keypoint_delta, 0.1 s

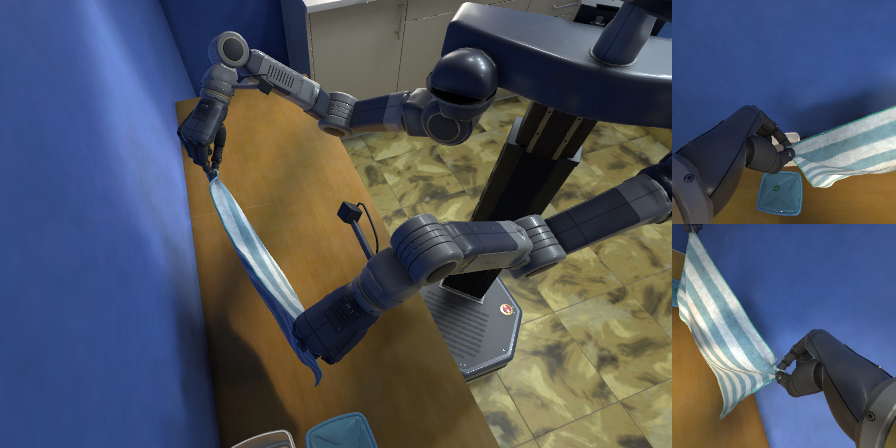R -278 556 547, -11 97 -24, -38 -26 -89, 0, tips 15 41 123, 16 54 124, 6 45 63, -10 43 56, -22 42 51. L -57 554 190, -29 95 9, 76 17 63, 0, tips 17 -37 124, 17 -51 124, 7 -45 63, -10 -43 56, -22 -41 51. Camera 906, -2 81 58, 100 3 0

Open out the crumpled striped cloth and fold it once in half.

R500500500t504523489i505477488m500500500r500500500l501499500 L500500500504501503497499497t501473488i504523488m500500500r500500500l501500500
